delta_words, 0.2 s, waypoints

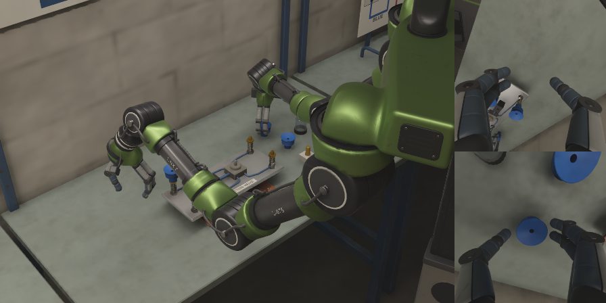R 104 1242 1809, -1 100 -6, -20 -6 -98, 63, tips 0 -41 145, 12 40 146, -12 39 146. L -266 1078 1285, 7 100 -2, -95 7 30, 64, tips 0 41 145, 12 -40 146, -12 -40 146. Base. Camera 1284, -1 60 80, 100 2 0

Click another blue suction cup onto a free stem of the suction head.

R down 11 tipaway 0 close 32t500517500i500484500m500484500 L right 0 open 1t500500500i500500500m500500500 B500500500
